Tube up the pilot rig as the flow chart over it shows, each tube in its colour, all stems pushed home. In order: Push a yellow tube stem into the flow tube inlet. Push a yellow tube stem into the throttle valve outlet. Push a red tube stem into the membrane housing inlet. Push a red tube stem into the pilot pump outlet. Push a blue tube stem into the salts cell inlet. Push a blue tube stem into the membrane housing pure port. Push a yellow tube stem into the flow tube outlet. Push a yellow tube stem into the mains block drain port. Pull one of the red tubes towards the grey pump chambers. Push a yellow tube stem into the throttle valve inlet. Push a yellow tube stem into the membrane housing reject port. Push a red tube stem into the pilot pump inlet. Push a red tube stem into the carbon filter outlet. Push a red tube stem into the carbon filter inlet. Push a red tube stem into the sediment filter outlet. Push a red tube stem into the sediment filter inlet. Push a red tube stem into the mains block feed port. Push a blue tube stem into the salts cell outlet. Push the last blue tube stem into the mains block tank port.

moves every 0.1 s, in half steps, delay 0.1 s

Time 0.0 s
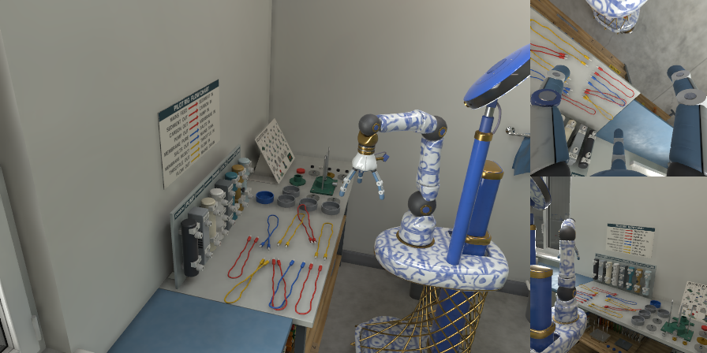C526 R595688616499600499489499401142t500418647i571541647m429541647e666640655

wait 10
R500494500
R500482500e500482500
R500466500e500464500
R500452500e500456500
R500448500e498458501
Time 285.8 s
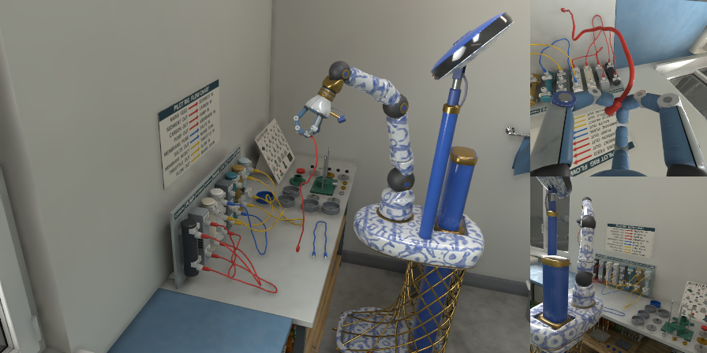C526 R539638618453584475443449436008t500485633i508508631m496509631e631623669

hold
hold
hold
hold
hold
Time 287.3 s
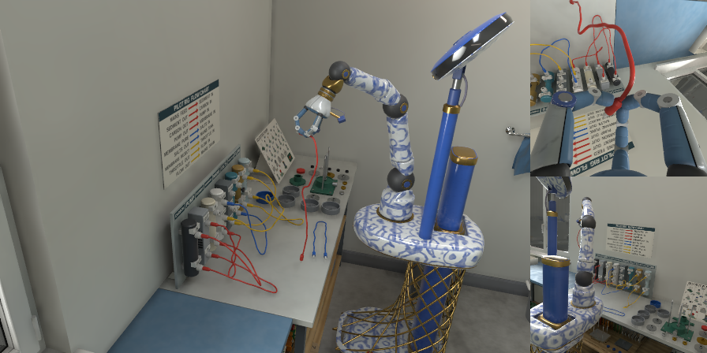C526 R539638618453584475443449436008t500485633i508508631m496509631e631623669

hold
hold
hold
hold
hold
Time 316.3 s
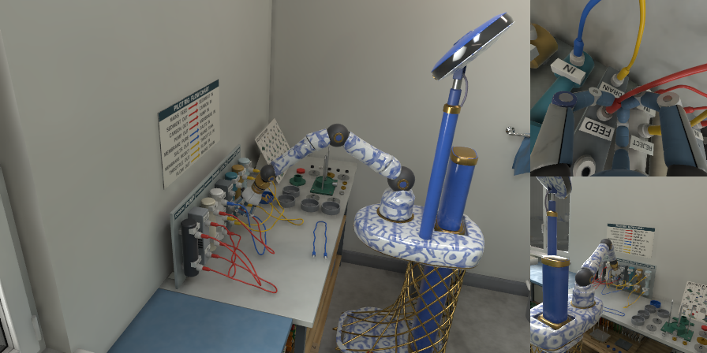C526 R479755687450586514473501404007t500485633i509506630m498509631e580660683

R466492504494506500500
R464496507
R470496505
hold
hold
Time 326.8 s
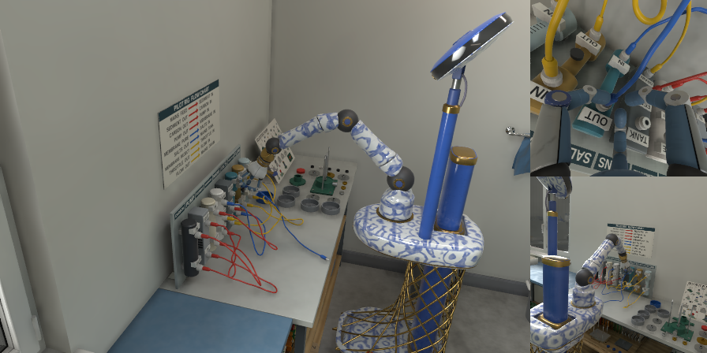C526 R486733706451586514479504402025t500478633i518510632m485512632e591648697

R573454480496504499500t500500499m497499500
R590468466482528497500t500501500
R599492453467556493500i499500500
R591520447458576492500
R579538451453588491500
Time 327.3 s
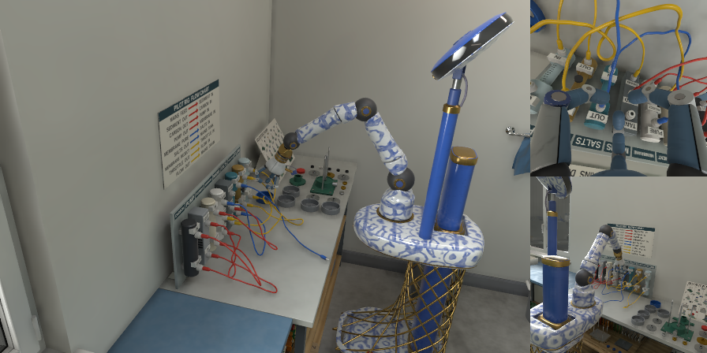C526 R509727698456589512453489412029t500478632i520511633m481511632e607634691

R571548453453596489500
R571552451457598488500
R568552450462598486500
R568550450464598486500
R567550452468600485500
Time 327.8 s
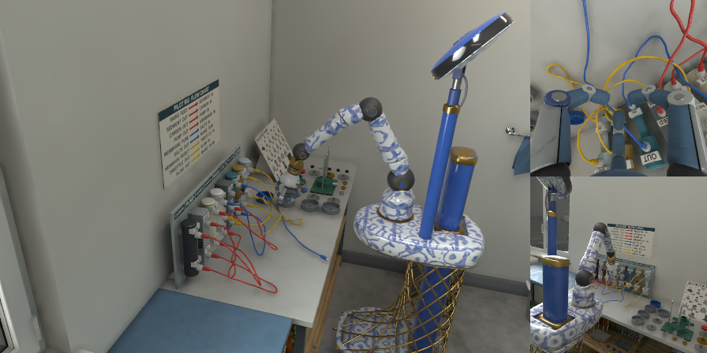C526 R528740685473596506404474490029t500478632i519511633m481511632e610631682

R568550454472600483500
R567550452476600482500
R569550452480602481500
R569550452485604479500
R569550452487602479500
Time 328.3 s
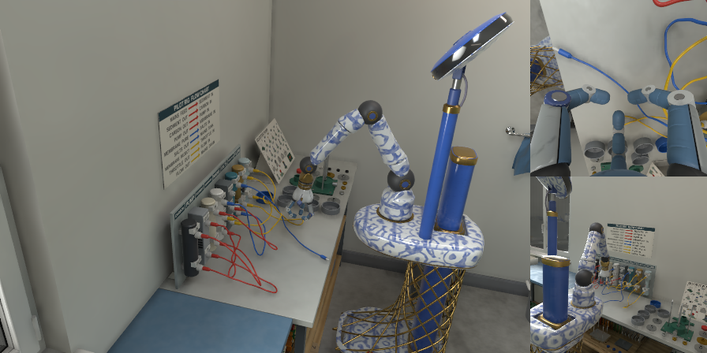C526 R547754672492600500436495576029t500478632i519511633m481511632e608632674

R567550452491602478500
R567550452495602476500
R568554450498602473500
R565558453503598474500
R553572463504580478500
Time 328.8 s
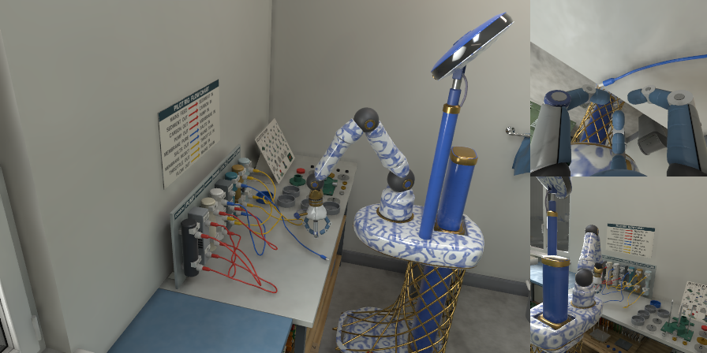C526 R566768659510599493525504597029t500478632i519511633m481511632e603636664

R540584473504560484500
R521574485501532491500
R507554496
R500528500
hold
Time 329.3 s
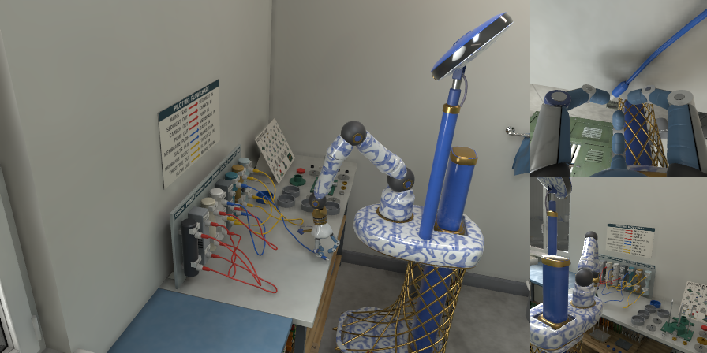C526 R574786654518598490559497581029t500478632i519511633m481511632e591648658

hold
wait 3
R501502502
R499506504
R499508504
R499508502
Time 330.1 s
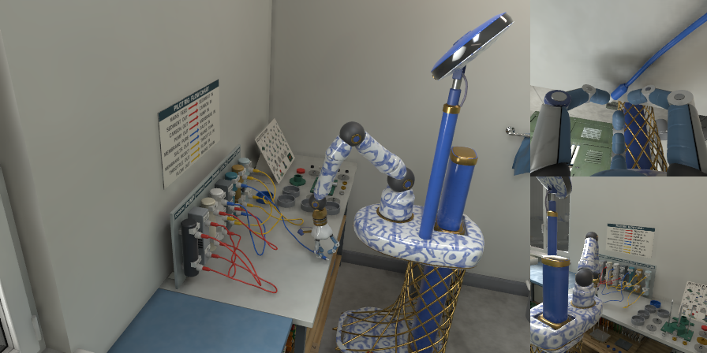C526 R574787654517598490559498581029t500478632i519511633m481511632e590649658

R499506502
R499506504
R499508504
R501508504
R501510502
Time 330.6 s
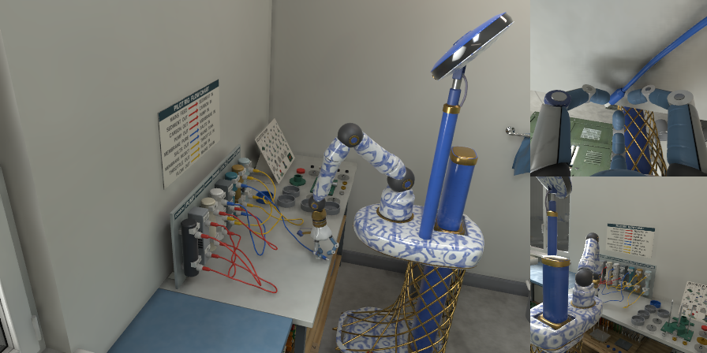C526 R573790655517598490559498581029t500478632i519511633m481511632e588651659

R500510500
R500510500
R501510502
R501510502
R500510500
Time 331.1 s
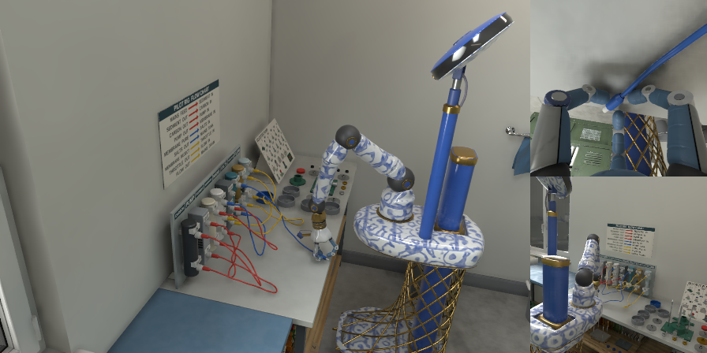C526 R573792656517598490559498581029t500478632i519511633m481511632e586653659

R500498500
Ri501500502
hold
hold
hold
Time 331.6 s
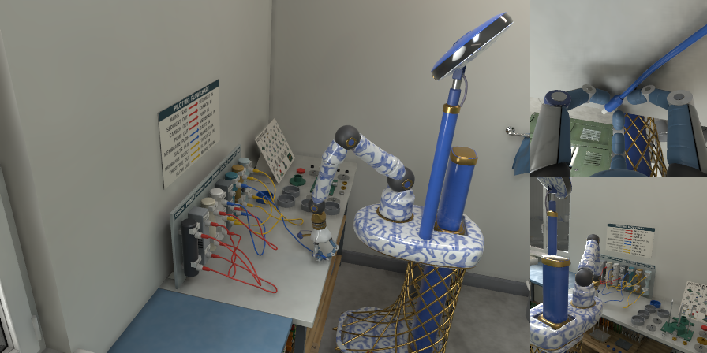C526 R573793656517598490559498581028t500478632i519511633m481511632e586653659

hold
R500504500502502499500t500503500i497498500m503498500
R500510500t500505500i496497500m504498500
R501512498i496498500m504498500
R501510498t500504500i497498502m504498500
Rt500498500m504497500
Ri499498503m499500500
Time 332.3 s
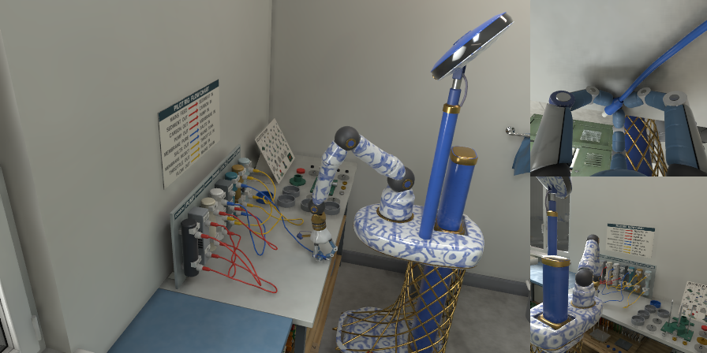C526 R573793656517598491559497580018t500483632i513509630m484509633e586654659

Rt500503498i497497499m506496496
R501504498t500514492i486491489m518490485
Rt500522485i478487478m526485473
R500500500t500523483i477485475m525484473
R500492500t500523484i479485478m521483476
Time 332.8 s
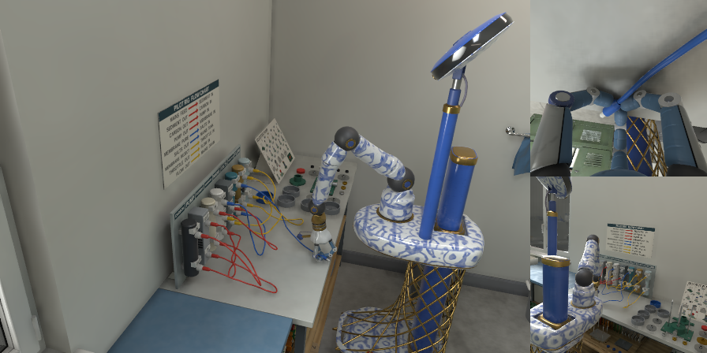C526 R573794656517598491559497580008t500484630i507507628m494508628e586654659

R500484500t500521486i480486480m519484479
R500476500t500519488i482487484m516485483
R502476499t500518489i483488486m515486485
R500484500i483488485m515486484
Ri483487484
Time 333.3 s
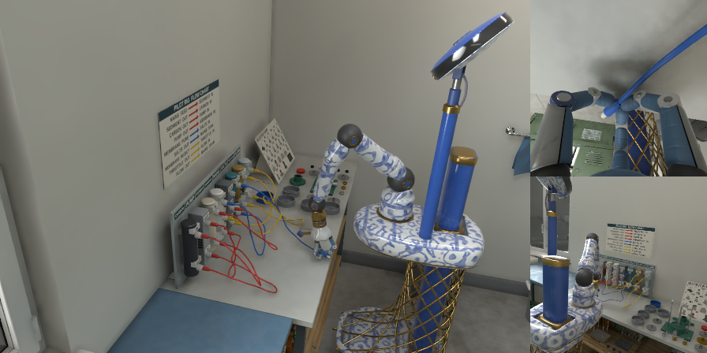C526 R573790656517598491559497580008t500485632i507507629m495509630e589651658

Rt500519487i482487484m516485483
hold
hold
hold
R500496500
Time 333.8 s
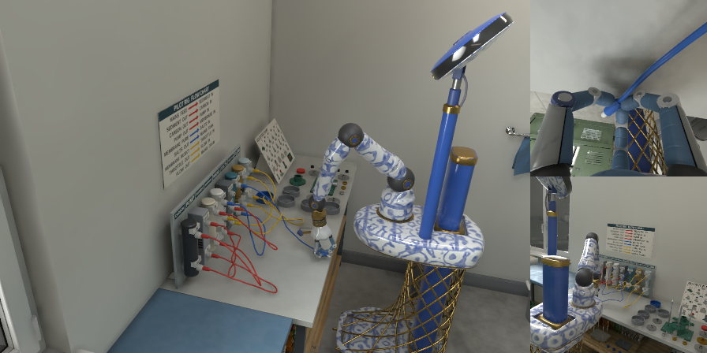C526 R573789656517598491559497580008t500485632i507507630m495509631e589650658

R500480500
R499456502498498501500
R489426505497484505500
R476408509497464509500
R457414515497436518500t500522484i479485479m519483478
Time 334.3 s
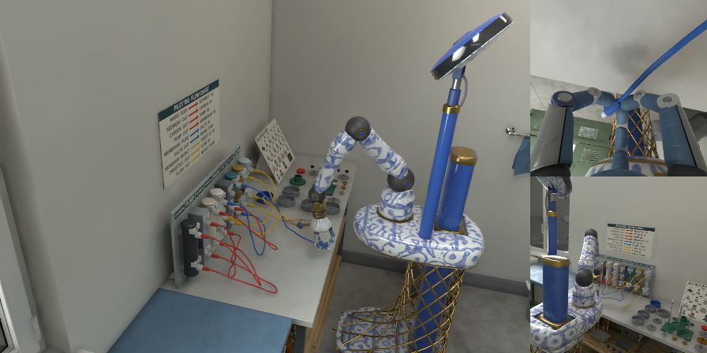C526 R571777656515598491553500585008t500485633i507507630m495509631e595644659

R436426524497412524500t500524481i477484475m521482474
R427436527499398525500t500525479i475483472m523481471
R427444527503396524500
R428446524507398523500t500525479
R428446526511396522500
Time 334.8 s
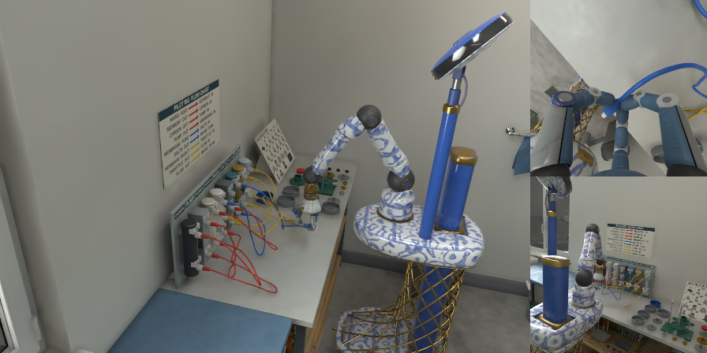C526 R554759662499600497470503595007t500485632i507507630m495509631e606634666

R428446526515396521500
R427444527517396522500
R428446526520400519500
R428446526526400517500
R428446524530400516500
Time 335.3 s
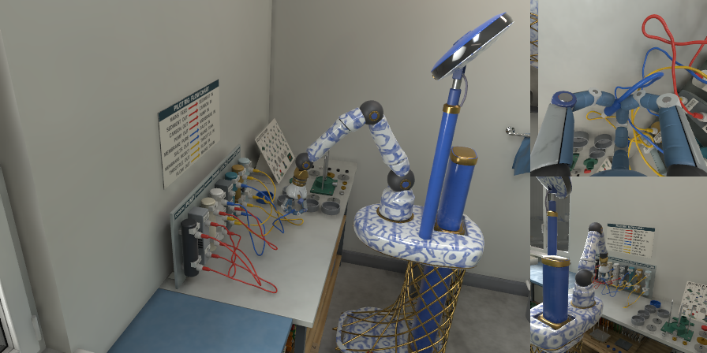C526 R534744669481598504406480529007t500485633i507507630m495509631e609631673

R428444524534400515500
R428446526538400514500
R428450526540402513500
R428458526543404512500
R428468526548406508500
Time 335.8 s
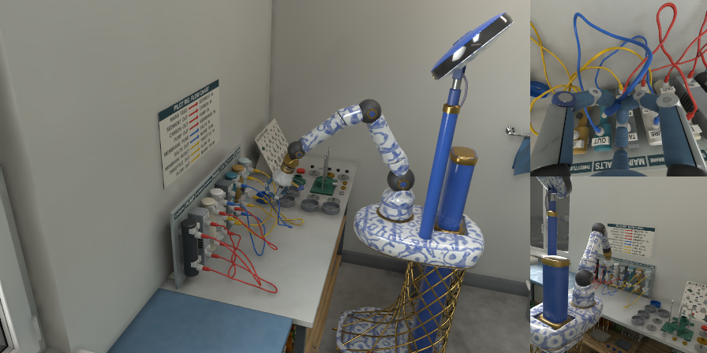C526 R514729676462592509426476437007t500485633i507507630m495509631e608632678

R424492525552408507500
R418516527550416508500
R416544528535444506500
R420562524518472505500
R436558517
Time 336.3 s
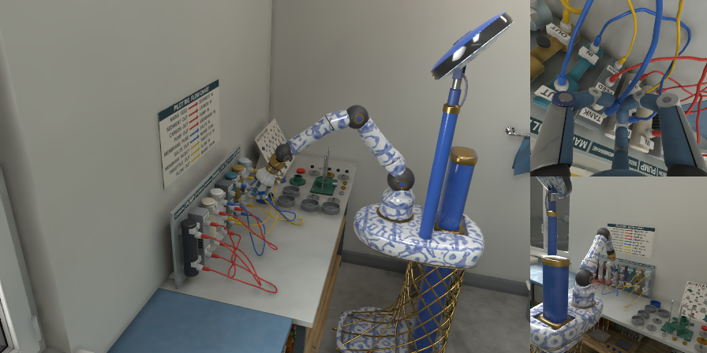C526 R492733683449585514485508401007t500485633i507507630m496509631e597640683

R457542511
R481522506
hold
Rt500523482i477484476m520482475
R502500499500500500500t500520486i481486482m517484481
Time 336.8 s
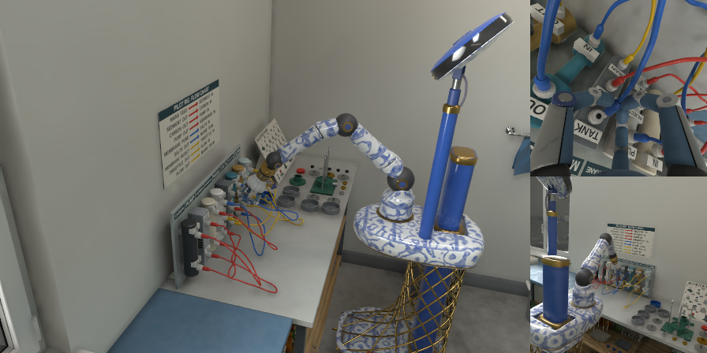C526 R484740685448584514487509401007t500485633i507507630m496509631e588649684

Rm516484481
hold
hold
R492498500494510502500
R486496502489518503500
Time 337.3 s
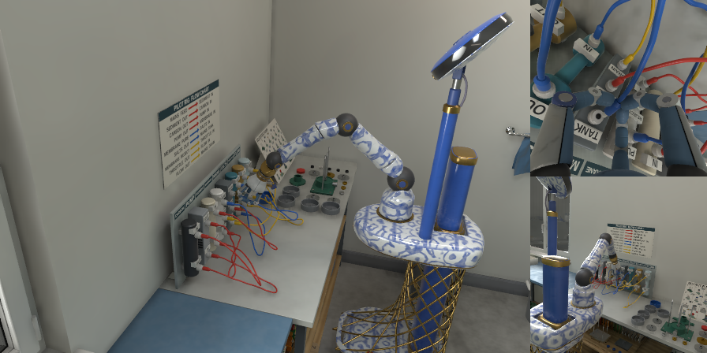C526 R484740685448584514487509401007t500485633i507507631m496509631e588649684

R484498503490514503500
R485498505496506501500
R487498504
R489500503
R490494503
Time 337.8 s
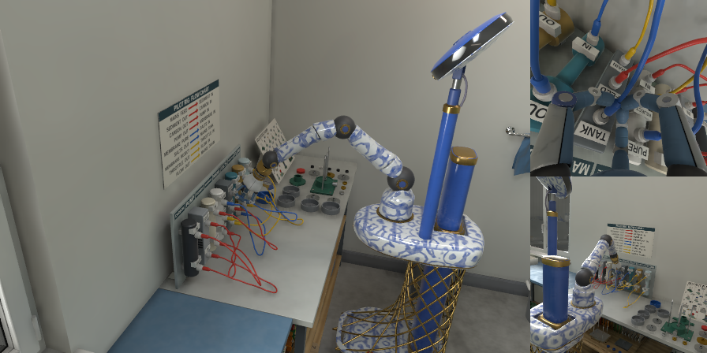C526 R480740686448584514478503402007t500485633i507507631m496509631e586651684

R492486502500500500500t500521484i480486480m518484479
R490480503498504499500t500523482i477484476m520482475
R486476502493510498500t500525479i475483472m521481471
R476478503491512497500t500526478i474483470m522481469
R466486506491510497500
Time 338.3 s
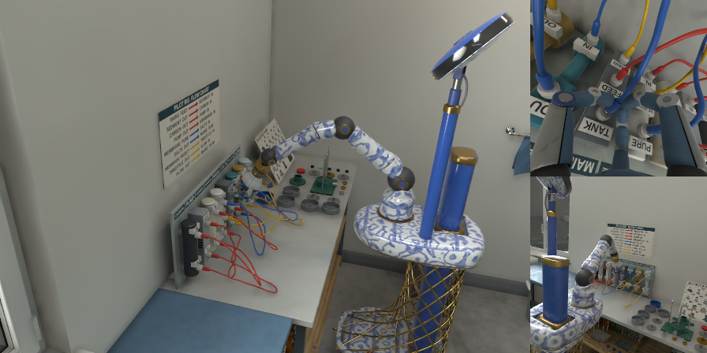C526 R479737686451586514473501404007t500485633i508506631m497509631e585652685

R466496506
R464496507499502502500m521481470
R470498505
R471498502i472484471
hold
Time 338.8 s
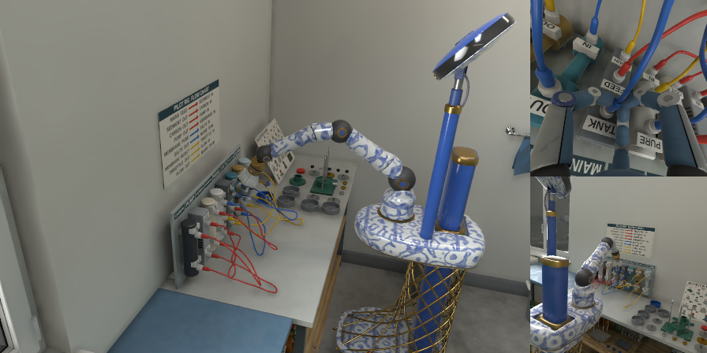C526 R477736687453587513469498405008t500485633i511505630m499508631e582657686

hold
R491498499t500524482i474486476m517485475
R505498494t500509492i489495491m503494490
R510492491t500490500i510506501m483506501
R512486490t500482502i519511503m475511503
R522478491t500481502i523512505m476511504
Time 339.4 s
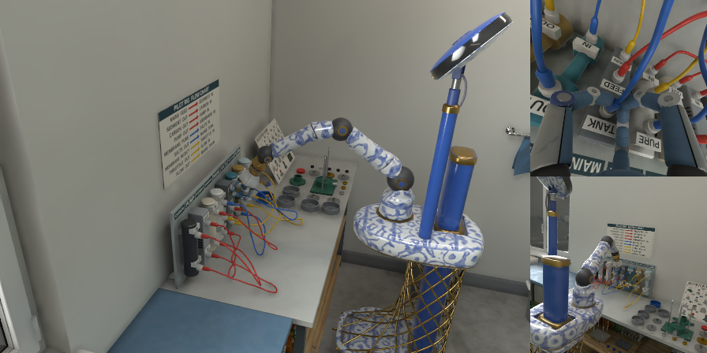C526 R477736687452587513469498405010t500482633i509506629m496509630e584654685

R535472491t500488501i514508503m483505503
R554460486t500497499i505503501m492500501
R575450479t500502499
R596454479498500494500
R612468483497500489500
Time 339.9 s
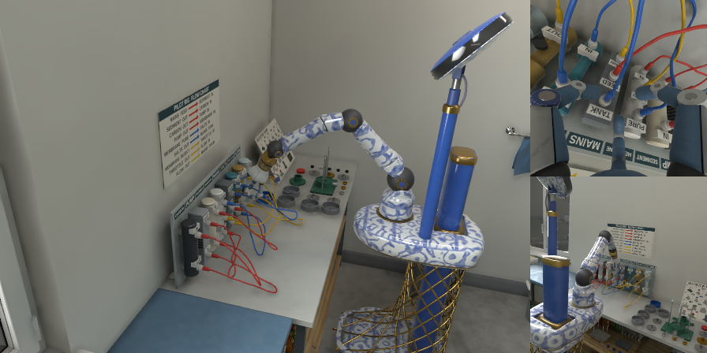C526 R489727683451586513469497405051t500466634i529517634m471516634e595642684

R619484487495502483500
R624496489494502479500
R625506491493502477500
R625510493492502475500
R621508492492502475500
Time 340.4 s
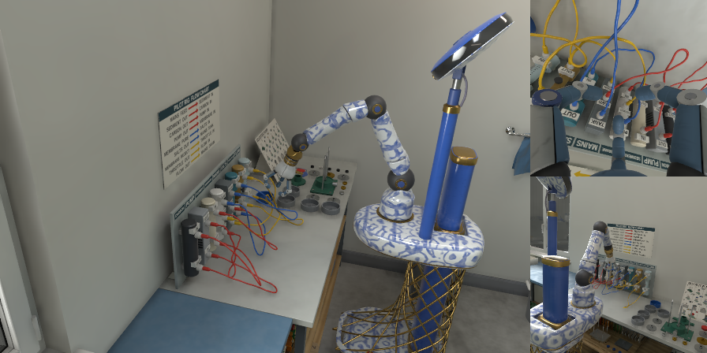C526 R521723680464593510468497405050t500467634i529517634m471516634e616628683

R609508494494502479500
R585508497495502483500
R560506497496502487500
R530502497
hold
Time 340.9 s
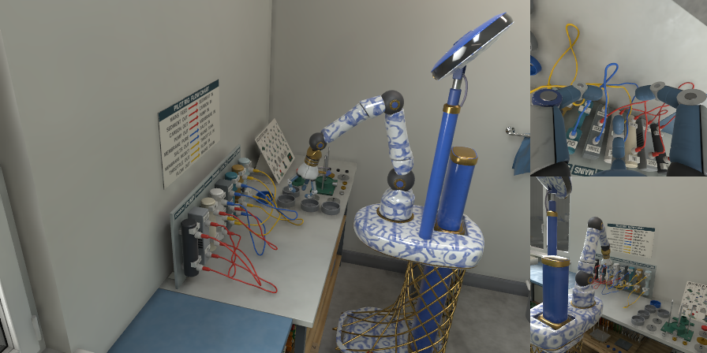C526 R547725678478597506465498406050t500467634i529517634m471516634e631623681

hold
R498500501499500498500
hold
hold
hold
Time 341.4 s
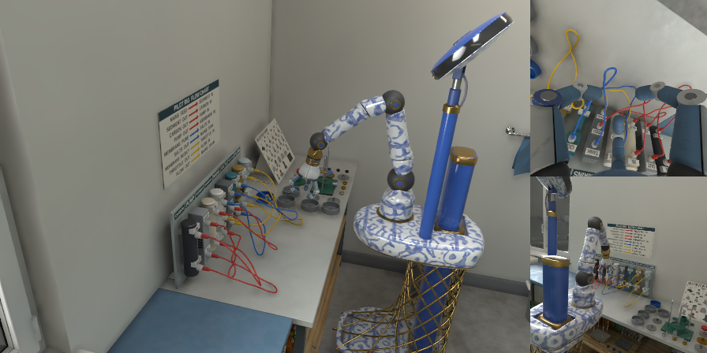C526 R548725678480598505465498406050t500467634i529517634m471516634e631623681

hold
hold
hold
hold
hold
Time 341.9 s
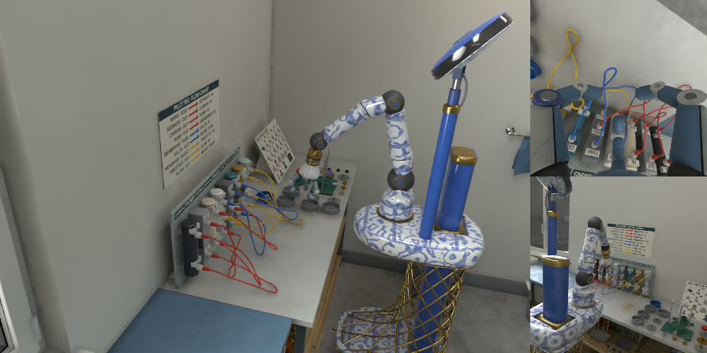C526 R548725678480598505465498406050t500467634i529517634m471516634e631623681

hold
hold
hold
hold
hold
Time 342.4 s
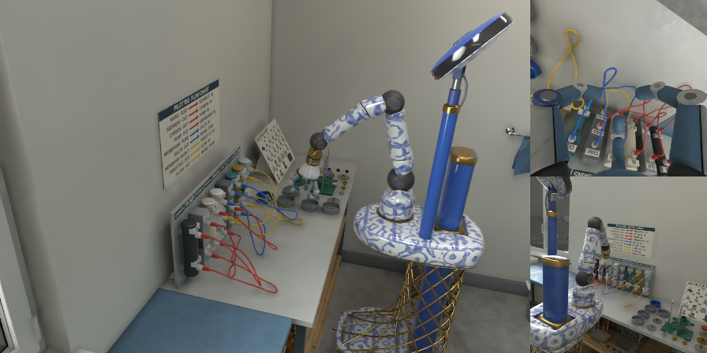C526 R548725678480598505465498406050t500467634i529517634m471516634e631623681

done
